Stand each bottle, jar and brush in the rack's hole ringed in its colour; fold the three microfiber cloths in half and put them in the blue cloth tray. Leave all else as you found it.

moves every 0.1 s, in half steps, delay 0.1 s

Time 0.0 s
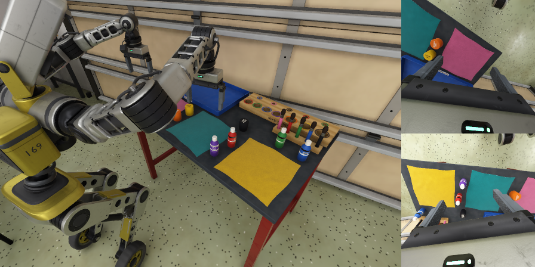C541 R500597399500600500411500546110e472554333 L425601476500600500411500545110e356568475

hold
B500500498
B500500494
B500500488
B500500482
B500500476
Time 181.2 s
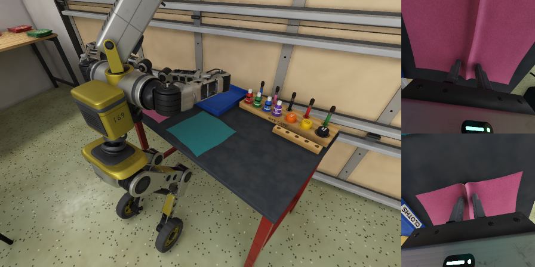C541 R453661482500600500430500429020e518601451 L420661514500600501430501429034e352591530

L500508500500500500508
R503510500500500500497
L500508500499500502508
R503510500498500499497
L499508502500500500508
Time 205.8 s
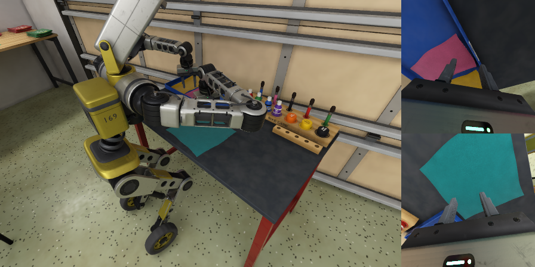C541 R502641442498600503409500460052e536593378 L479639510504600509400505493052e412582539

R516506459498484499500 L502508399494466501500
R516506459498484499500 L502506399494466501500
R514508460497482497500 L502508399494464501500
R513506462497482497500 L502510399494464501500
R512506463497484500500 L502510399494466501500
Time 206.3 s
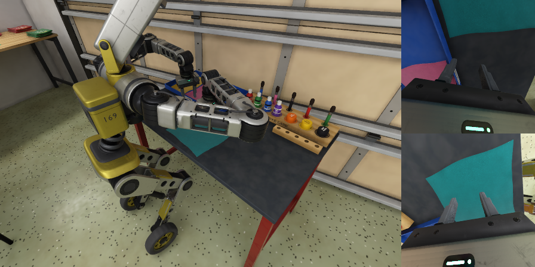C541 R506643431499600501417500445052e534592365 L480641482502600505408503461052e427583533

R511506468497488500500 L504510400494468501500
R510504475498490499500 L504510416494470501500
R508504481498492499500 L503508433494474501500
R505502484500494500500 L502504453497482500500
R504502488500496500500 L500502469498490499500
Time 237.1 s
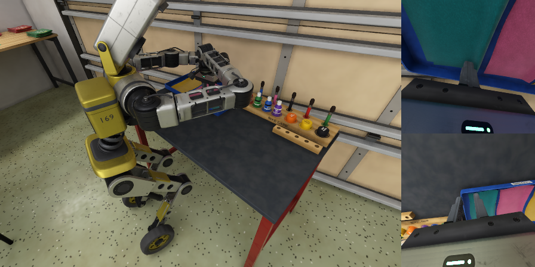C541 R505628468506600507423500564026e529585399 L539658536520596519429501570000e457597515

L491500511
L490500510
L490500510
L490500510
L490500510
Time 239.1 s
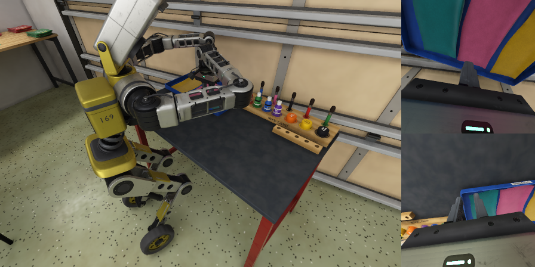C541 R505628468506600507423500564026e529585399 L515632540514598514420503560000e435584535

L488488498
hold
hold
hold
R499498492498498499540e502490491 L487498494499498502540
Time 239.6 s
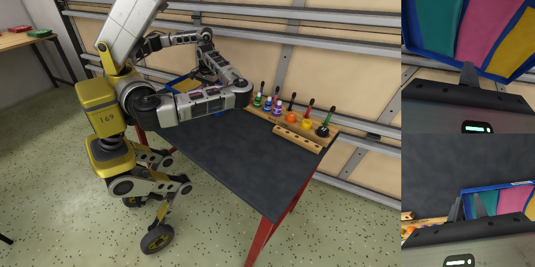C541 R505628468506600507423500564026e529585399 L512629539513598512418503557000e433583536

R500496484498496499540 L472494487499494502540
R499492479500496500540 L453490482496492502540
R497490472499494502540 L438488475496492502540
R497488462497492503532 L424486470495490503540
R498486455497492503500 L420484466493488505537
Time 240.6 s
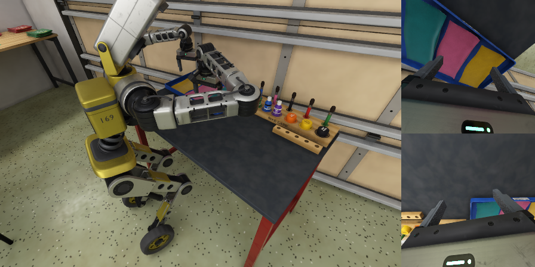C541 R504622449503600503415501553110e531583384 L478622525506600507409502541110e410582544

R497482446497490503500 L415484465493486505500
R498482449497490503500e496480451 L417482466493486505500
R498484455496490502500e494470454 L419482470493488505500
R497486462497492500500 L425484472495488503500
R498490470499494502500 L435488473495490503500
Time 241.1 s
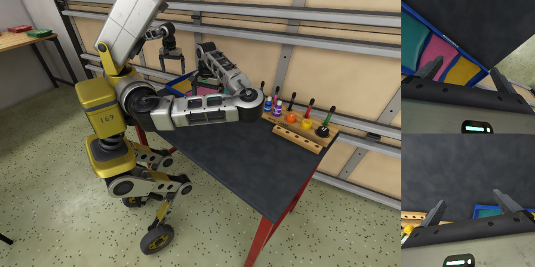C541 R503618435501600501411500545110e531579371 L456618517502600502405501530110e393582545

R499494479499496502500 L452490479496492505500e465492495
R501496486 L469494485
R502498491 L485496493
R500498497
L500500500
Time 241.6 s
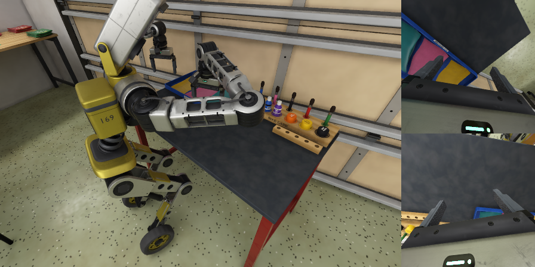C541 R503616431500600501409500542110e530579366 L446616513500600501403500526110e385581544

hold
hold
hold
hold
hold
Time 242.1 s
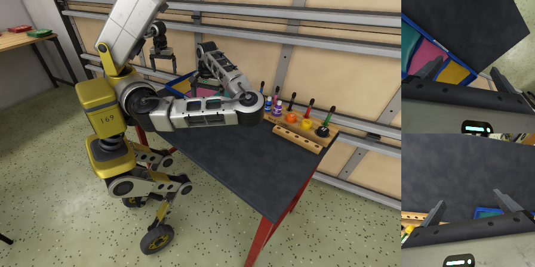C541 R503616431500600501409500543110e530578366 L446616513500600501403500526110e385581544

hold
hold
hold
hold
hold
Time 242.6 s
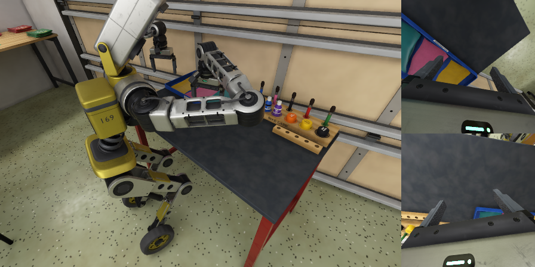C541 R503616431500600501410500543110e530578366 L446616513500600500403500526110e385581544

done
